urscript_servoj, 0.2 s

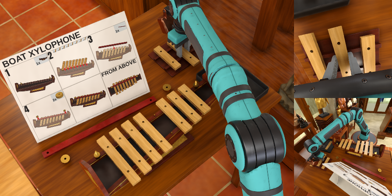R joints 15 36 64 0 79 -25, 970 -243 29, 0 -1 -100, -18 98 -1, 27. Camera 160 292 1140, 52 -24 -82, -49 -87 -5
servoj([0.2600, 0.6347, 1.1142, -0.0059, 1.3855, -0.4440])
rq_move(192)

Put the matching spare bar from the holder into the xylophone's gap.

servoj([0.2601, 0.6345, 1.1139, -0.0060, 1.3873, -0.4448])
rq_move(206)
